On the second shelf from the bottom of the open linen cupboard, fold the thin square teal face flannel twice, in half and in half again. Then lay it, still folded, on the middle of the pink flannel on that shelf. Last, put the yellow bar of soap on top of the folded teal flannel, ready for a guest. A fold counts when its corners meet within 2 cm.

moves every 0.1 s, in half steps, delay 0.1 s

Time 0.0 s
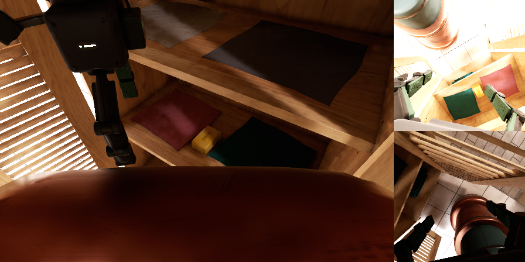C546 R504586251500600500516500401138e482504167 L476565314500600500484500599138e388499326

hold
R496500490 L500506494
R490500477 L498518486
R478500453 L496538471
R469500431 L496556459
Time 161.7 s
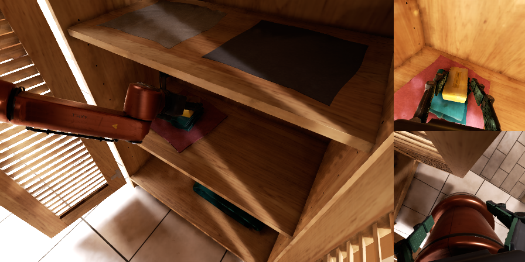C546 R489636219500600500516500401138e443563144 L495625401536562570589500454082e396550325

hold
L499498498
L498494494503500497500
L492486488505500496500
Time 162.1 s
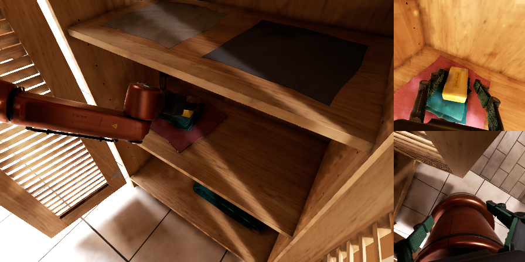C546 R489636219500600500516500401138e443563144 L495625400536561570589500454086e396550325

L487476476509500495500
L484468466512500495500
L487466455513498494500
L498466452516496494500
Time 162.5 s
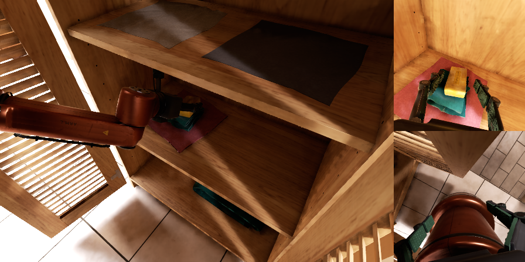C546 R489636219500600500516500401138e443563144 L492619394538554575589500455086e390551319

L520472450514494498500
L542480450512492505500
L561490452509490511500
L570498455505486514500
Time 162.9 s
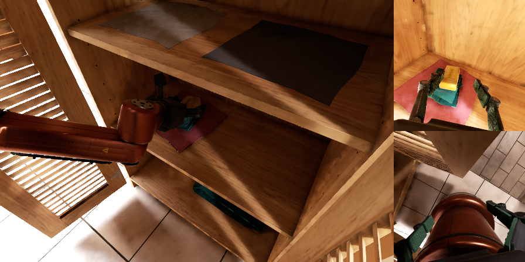C546 R489636219500600500516500401138e443563144 L498616386533550580591505459086e396555313

L575504458503484516500
L573506463500484516500
L560506472501486513500
L543504479501490510500
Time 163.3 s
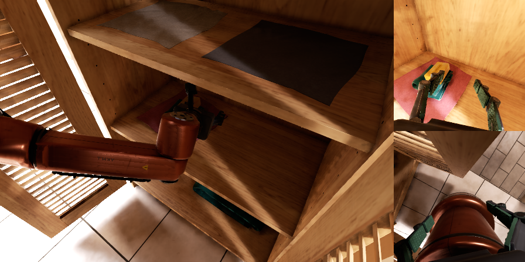C546 R489636219500600500516500401138e443563144 L512617379520551583594515468086e415561308

L524504487
L509502495500498503500
hold
hold
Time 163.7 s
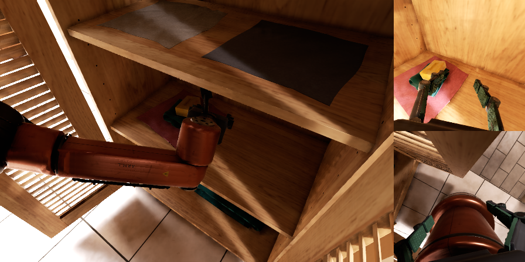C546 R489636219500600500516500401138e443563144 L514617377517552584594518471086e420562307

L495498488499502498500
L488496474497502497500
L477494449498502494500
L469490434498502494500
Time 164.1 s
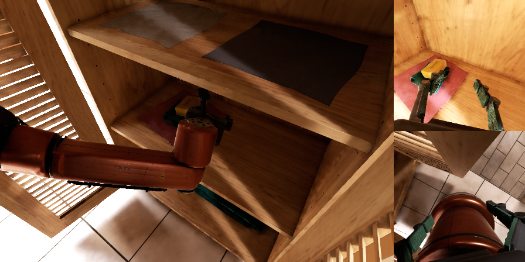C546 R489636219500600500516500401138e443563144 L512617373518552583594515469086e416562305

L461490422496504493500
L460490421498504491500
L456492422498504491500
L453494422498504491500
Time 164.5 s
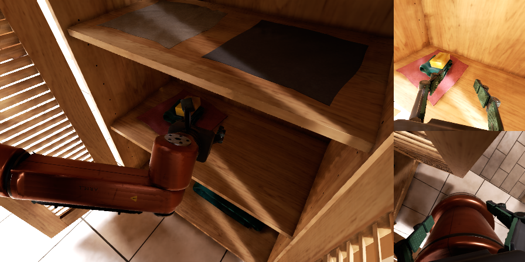C546 R489636219500600500516500401138e443563144 L504615356524553581594509466086e405561297

L451494423498504491500
L450494424498502491500
L451494426496502490500e438480453
L452494430496502490500
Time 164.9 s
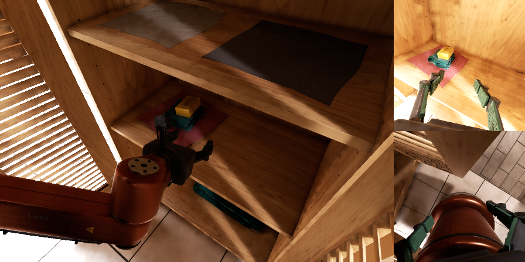C546 R489636219500600500516500401138e443563144 L496614344528553580593504465086e393558289

L461496443
L470498460499502496500
L484498479
hold
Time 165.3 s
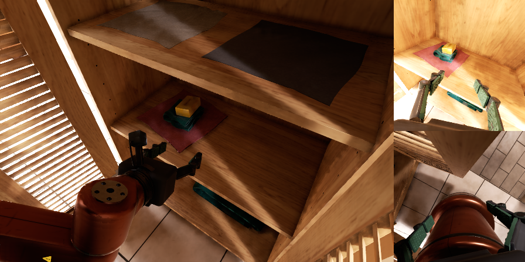C546 R489636219500600500516500401138e443563144 L490613335531553579593500464086e385555284

hold
hold
hold
hold
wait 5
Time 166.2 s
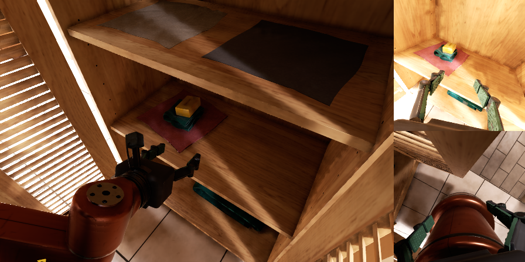C546 R489636219500600500516500401138e443563144 L490613335531553579593500463086e385555284

hold
hold
hold
hold
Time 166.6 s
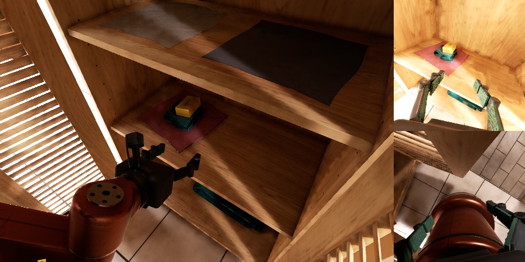C546 R489636219500600500516500401138e443563144 L490613335531553579593500463086e385555284

hold
hold
hold
hold
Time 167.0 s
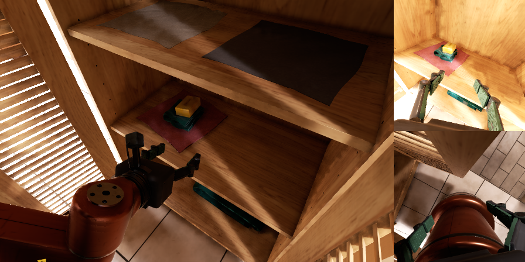C546 R489636219500600500516500401138e443563144 L490613335531553579593500463086e385555284

done
